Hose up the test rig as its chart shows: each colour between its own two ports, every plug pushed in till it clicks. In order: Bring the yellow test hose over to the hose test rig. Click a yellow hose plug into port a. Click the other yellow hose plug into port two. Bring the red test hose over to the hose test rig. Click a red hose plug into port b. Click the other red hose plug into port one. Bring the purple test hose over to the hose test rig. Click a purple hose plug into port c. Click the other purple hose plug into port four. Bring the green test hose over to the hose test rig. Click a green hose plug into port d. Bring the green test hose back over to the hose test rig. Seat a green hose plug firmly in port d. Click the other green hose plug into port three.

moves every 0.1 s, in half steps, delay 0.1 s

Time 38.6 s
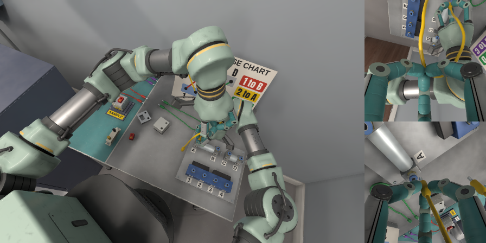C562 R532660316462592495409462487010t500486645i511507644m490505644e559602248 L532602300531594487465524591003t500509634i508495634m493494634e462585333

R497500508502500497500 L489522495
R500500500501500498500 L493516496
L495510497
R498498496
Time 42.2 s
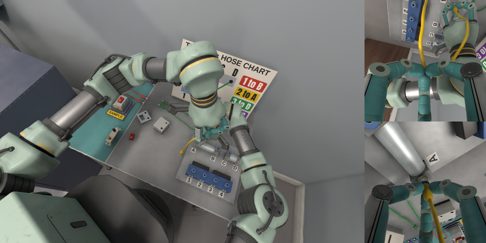C562 R533668319470595499406470486008t500489643i511509644m491507644e557606249 L530607300531594487465524591003t500509634i508495634m493494634e460590335

R493510496
R494502494
R493496496
R493490496t500504498i492494495m508494495
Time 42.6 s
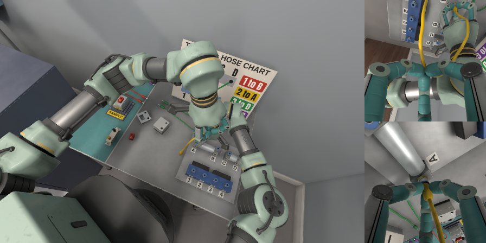C562 R533668319470595499405470486008t500489643i511508644m491507644e557606249 L530607300531594487465524591003t500509634i508495634m493494634e460590334

Rt500502499i497498498m503498498
Rt500500499i500501500m500501500
Rt500499500i501502500m499502500
Rt500498500i502502500m498502500
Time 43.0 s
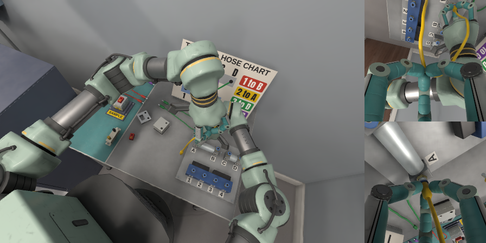C562 R532667319470595498405470487011t500487644i512508644m490507644e558605249 L530607300531594487465524591003t500509634i508495634m493494634e460590335

Rt500497500i504503500m496503500
R498496496t500491501i507503501m491505501
Rt500488502i508503502m490504502
Rt500491502m492503502
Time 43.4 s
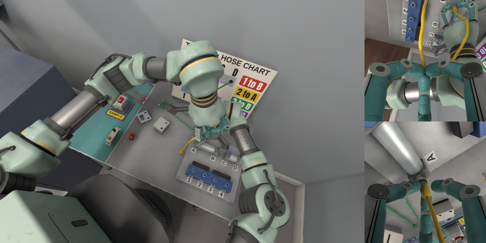C562 R532667319470595498406470487020t500482644i516511644m486510645e558605249 L530607300531594487465524591003t500509634i508495634m493494634e460590335

Ri504501501m495502501
R501496498t500500501i503501501
R508490498
R521482501m499500500
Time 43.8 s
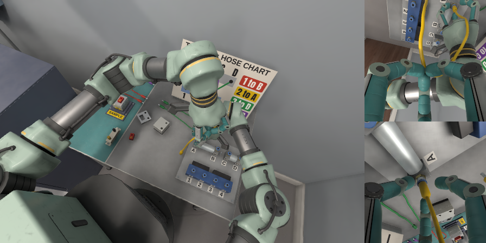C562 R532667319470595498406470487036t500473646i522513646m478513646e558605249 L530607300531594487465524591003t500509634i508495634m493494634e460590335

R542466505
R560454507500502500500
R569446499502508501500
R573448482503516502500
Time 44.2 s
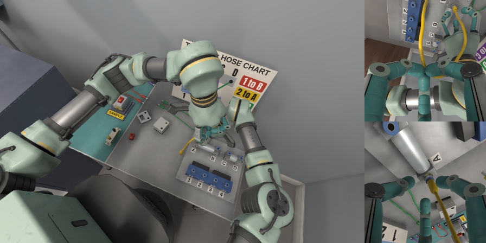C562 R539662320470595498406470487036t500474647i523513647m477513646e558601250 L530607300531594487465524591003t500509634i508495634m493494634e460590335

R563456452503534507500e557500432
R546466423504548509500t500496500i503502500m496502500
R516474396504554512500t500487500i511506500m489506500
R486478387504550512500t500486500i512507500m488507500
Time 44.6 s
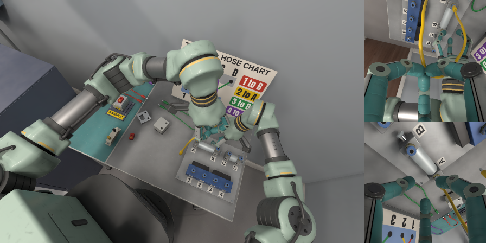C562 R550654314467594506406467503038t500473647i523514647m477513646e568599239 L530607300531594487465524591003t500509634i508495634m493494634e460590335

R459482385503544514500
R443486391503540514500
R429486413502538515500
R421486441502536515500
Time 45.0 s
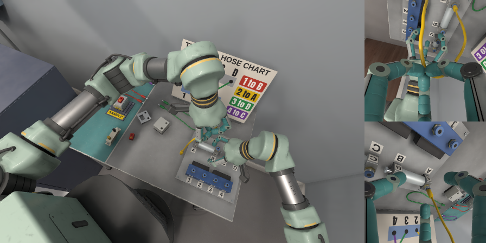C562 R546651294464591519413460529064t500460647i535520647m466520646e579607214 L530607300531594487465524591003t500509634i508495634m493494634e460590335

R415486470501534517500
R416486487499530516500
R431488497499524513500
R451490500499516509500
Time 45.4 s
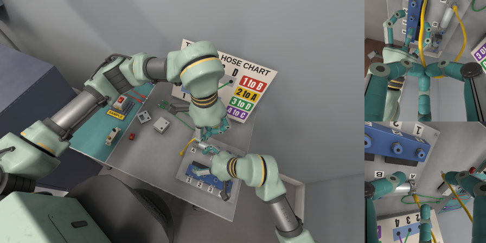C562 R532649286461587528426452546065t500459647i535520647m465520646e580614206 L530607300531594487465524591003t500509634i508495634m493494634e460590335

R474494500501510506500
R487496499501504503500
hold
hold
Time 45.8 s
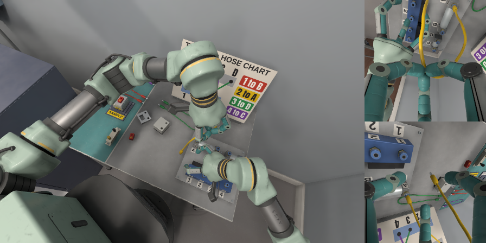C562 R526648286459586532432449552065t500459647i535520647m465520646e579616207 L530607300531594487465524591003t500509634i508495634m493494634e460590335

hold
hold
hold
R497498501
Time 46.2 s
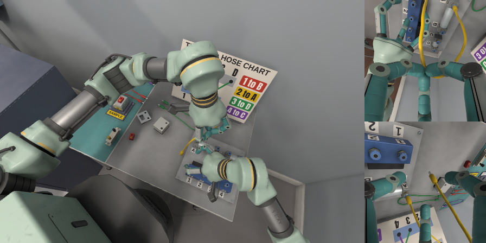C562 R526648286459586531432449552065t500459647i535520647m465520646e579616207 L530607300531594487465524591003t500509634i508495634m493494634e460590334

hold
hold
hold
hold
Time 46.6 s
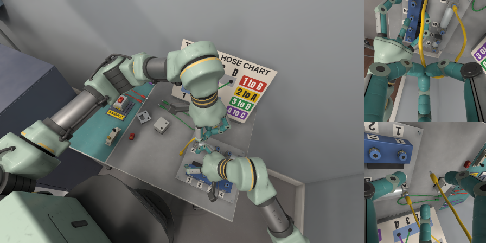C562 R526648286459586531432449552065t500459647i535520647m465520646e579616207 L530607300531594487465524591003t500509634i508495634m493494634e460590335

hold
hold
hold
hold
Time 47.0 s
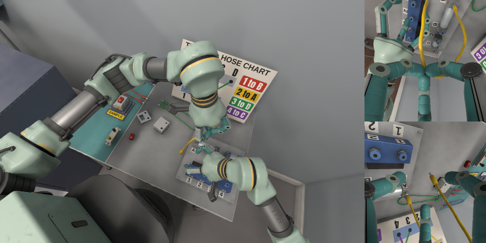C562 R526648286459586531432449552065t500459647i535520647m465520646e579616207 L530607300531594487465524591003t500509634i508495634m493494634e460590335

hold
hold
hold
hold
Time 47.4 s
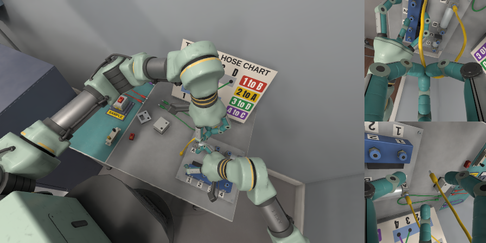C562 R526648286459586531432449552065t500459647i535520647m465520646e579616207 L530607300531594487465524591003t500509634i508495634m493494634e460590335

hold
hold
hold
hold
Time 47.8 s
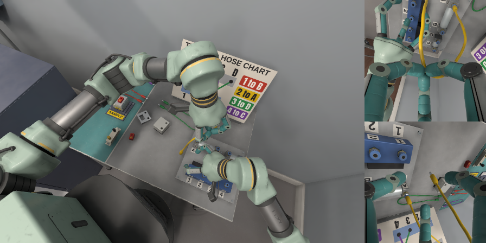C562 R526648286459586531432449552065t500459647i535520647m465520646e579616207 L530607300531594487465524591003t500509634i508495634m493494634e460590335

hold
hold
hold
hold
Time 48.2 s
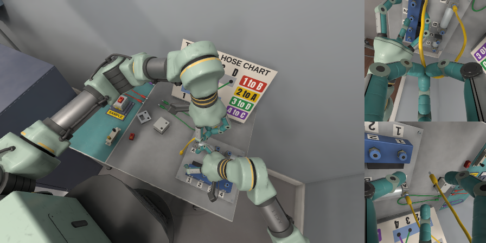C562 R526648286459586531432449552065t500459647i535520647m465520646e579616207 L530607300531594487465524591003t500509634i508495634m493494634e460590335

hold
hold
R493502507t500504500i497498500m503498500
R484506518t500512500i490494500m510494500 Lt500490493i488507490m511508490
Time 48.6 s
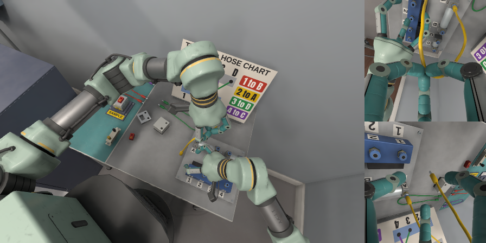C562 R526648286459586531432449552065t500459647i535520647m465520646e579616207 L530607300531594487465524591003t500509634i508495634m493494634e460590335

R470516536t500503499i496498499m504498499 Lt500490492i487508489m512509489
R460524548t500507498i490494497m510495498
R454532554t500504500i496497500m504498500
R456534551t500504501i497498501m503498501
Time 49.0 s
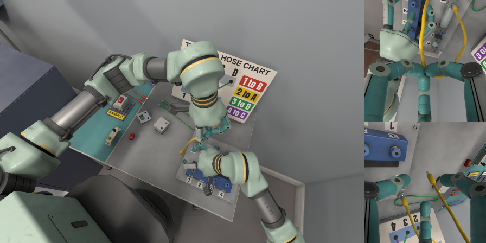C562 R522651292459586531432449552050t500466646i528516646m472516646e577618213 L530607300531594487465524591002t500509634i508495634m493494634e460590335

R463538540t500502501m501499501
R471538527t500504499i494497499m506496499
R479532515t500501500i499500500m501500500
R486522508
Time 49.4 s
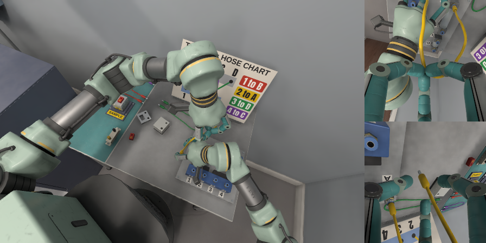C562 R515658300459586531432449552041t500471646i525514647m476514646e572623221 L530607300531594487465524591002t500509634i508495634m493494634e460590335

hold
R496504500
Rm499500500
Rt500503500i498499500m502499500
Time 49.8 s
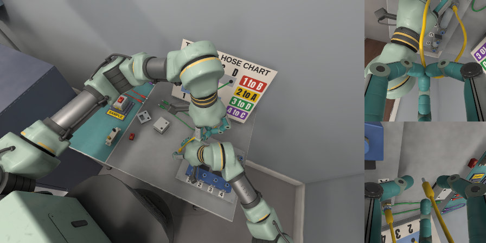C562 R513661301459586531432449552040t500472647i524514647m476514646e570625222 L530607300531594487465524591002t500509634i508495634m493494634e460590335

Rt500504499i495497499m504497499
Rt500502500i498499500m502499500
Rt500504499i495497499m504497499
Rt500503501i498498501m502499501
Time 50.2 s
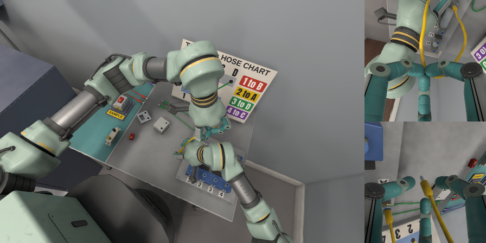C562 R513661301459586531432449552034t500475646i521512646m478513646e570625222 L530607300531594487465524591002t500509634i508495634m493494634e460590335

Rt500504500i497498500m503498500
Rt500504501i497498501m503498501
Rt500505500i496498500m504498500
Rt500505500i496498500m504498500
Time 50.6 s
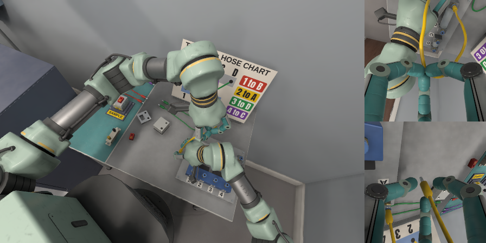C562 R513661301459586531432449552027t500479647i518510647m481511646e570625222 L530607300531594487465524591002t500509634i508495634m493494634e460590335

Rt500506500i495497500m504497500
Rt500505500i495497500m504498500
Rt500505500i495497500m504498500
Rt500505500i495497500m505498500
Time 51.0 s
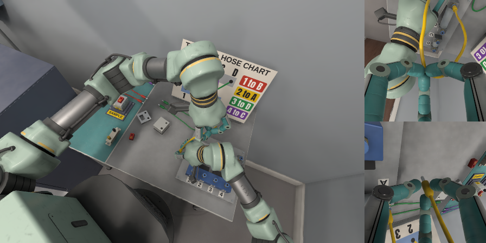C562 R513661301459586531432449552016t500485647i514508647m485508647e570625222 L530607300531594487465524591002t500509634i508495634m493494634e460590335

Rt500505500i499500500m500500499
Rt500505500i500501499m500500499
hold
Rt500504497i490495495m509495496
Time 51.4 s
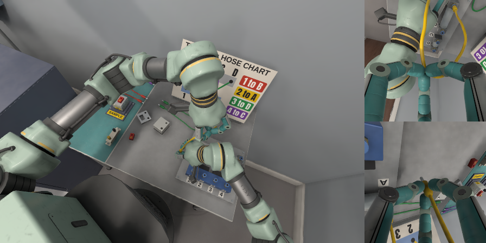C562 R513661301459586531432449552011t500491647i513507648m485508647e570625222 L530607300531594487465524591002t500509634i508495634m493494634e460590335

Rt500508494i484491492m515492493
Rt500507495
R504496493499498497500i486494493 L498500499
R514496485499494494500 L499504497
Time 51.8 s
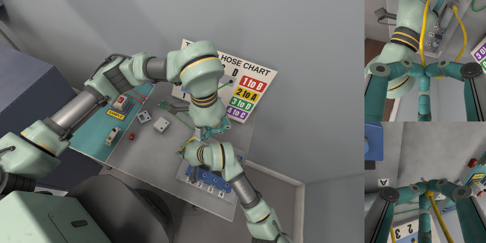C562 R513661301459586531432449552007t500493645i511505646m487506646e570625222 L530607300531594487465524591002t500509634i508495634m493494634e460590335

R533496471499488490500t500507496m514494493 L499512494
R548496457497484486500 L500518493
R560494446496482483500i485494492m515494493 L501524491
R568490441496480481500t500508496 L501528491
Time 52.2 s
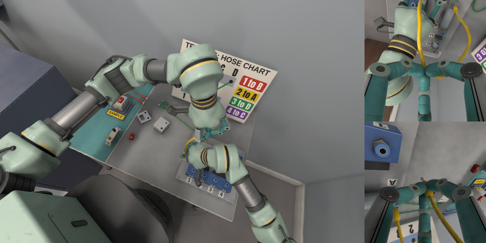C562 R519661297462588528426453548006t500493645i511505647m487506646e573622219 L530609299531594487465524591002t500509634i508495634m493494634e460591334

R570490438493478481500m515494492 L499528490e497520501
R569488439493478481500i484493492m516493492 L498524492e492510505
R559492447493482484500i484493491m516493491 L497516493e496506502
R545498458494486487500i483493491 L496512495
